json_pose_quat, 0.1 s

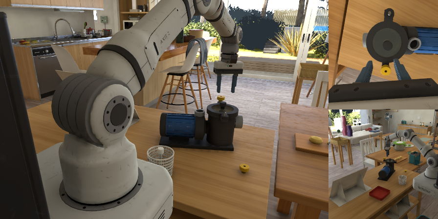R 751 -79 241, 0 0 -100, -48 88 0, 51. Base. Camera -240 -296 528, 83 43 -36, 46 -89 1
{"arm": {"position": [0.751, -0.079, 0.241], "rotation": [0.002, 0.248, -0.969, -0.001], "gripper": 0.051}, "base": [0.000, 0.000, 0.000]}

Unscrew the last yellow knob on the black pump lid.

{"arm": {"position": [0.785, -0.057, 0.234], "rotation": [0.001, 0.109, -0.994, -0.001]}}
